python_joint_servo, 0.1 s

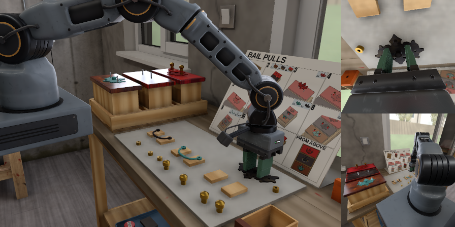R joints 46 68 64 0 48 -43, 464 -413 24, 0 0 -100, 4 100 0, 32. Torso joints 581. Base. Camera -81 -795 376, 56 76 -32, 80 -60 0
arm.servo_j([0.796, 1.186, 1.116, 0.001, 0.842, -0.758])
arm.gripper.move(0.032)
torso.move(0.581)
base.move(0.000, 0.000, 0.000)

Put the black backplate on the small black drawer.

arm.servo_j([0.796, 1.186, 1.115, 0.001, 0.842, -0.758])
arm.gripper.move(0.000)
